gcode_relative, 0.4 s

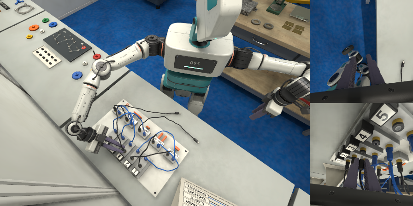R 587 -292 941, 4 72 -69, -100 5 0, 14. L 307 339 1057, -4 -8 -100, 91 -42 0, 27. Base. Camera 738 -84 1767, -48 -10 -87, -21 98 0

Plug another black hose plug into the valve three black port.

T1 G91 G1 X-1.2 Y1.0 Z-3.3 A0.0 B0.0 C0.0 S0.0
